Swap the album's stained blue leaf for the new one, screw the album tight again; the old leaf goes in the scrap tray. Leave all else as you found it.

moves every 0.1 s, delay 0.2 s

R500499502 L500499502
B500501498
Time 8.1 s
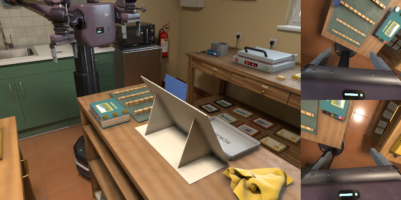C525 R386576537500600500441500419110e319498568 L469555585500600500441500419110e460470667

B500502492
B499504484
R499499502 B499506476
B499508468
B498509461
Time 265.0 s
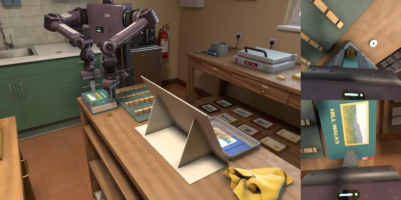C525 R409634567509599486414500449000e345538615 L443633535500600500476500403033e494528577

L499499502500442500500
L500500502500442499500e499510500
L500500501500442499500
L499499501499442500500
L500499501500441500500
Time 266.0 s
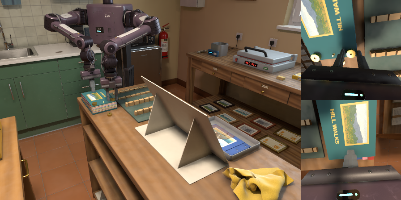C525 R409634567509599486414500449000e345538615 L443633535500600500585500552033e498538578

L501500502500442500500
L499499501500442500481e497501499
L500500502501442500500e495500497
L499498501500451500500
L499499501500474500500e497502499
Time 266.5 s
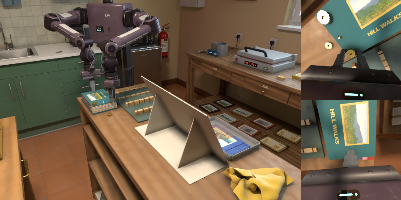C525 R409634567509599485414500449000e345538615 L443633535499600500491500600028e498538578

L499499501500493500500
hold
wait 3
L499499501500502500500
L499499501500504500500
L499499501500507500500
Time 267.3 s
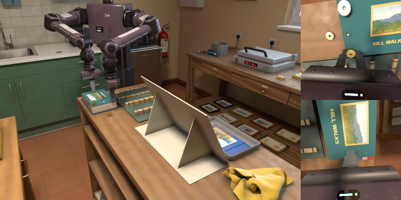C525 R409634567509599485414500449000e345538615 L443633536500600500468500595025e498538578

L500499501500509500500
L500499501500509500500
L500499501500507500500
L500499501500506500500
L500499501499506500500
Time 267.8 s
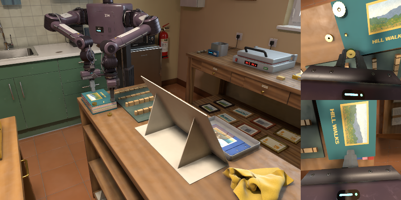C525 R409634567509599485414500449000e345538615 L443633535500600500480500598025e498538578

L499499501499506500500
L499499501500506500500
L499499501500506499500
L500499501500507499500
L500499501500508500500
